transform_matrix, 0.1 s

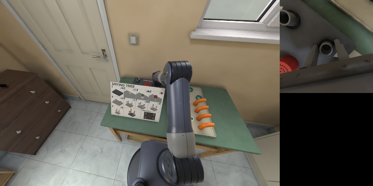R 631 91 80, 19 -17 -97, -64 -77 0, 43. Base. Head 10 51. Camera 17 167 769, 63 11 -77, 17 -99 0
matrix: 0.744 -0.639 0.193 0.631 -0.617 -0.769 -0.166 0.091 0.255 0.004 -0.967 0.080; gripper: 0.043
base: 0.000 0.000 0.000
head: 0.169 0.882

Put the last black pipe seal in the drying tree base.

matrix: 0.744 -0.639 0.195 0.631 -0.617 -0.769 -0.166 0.091 0.256 0.003 -0.967 0.073; gripper: 0.036
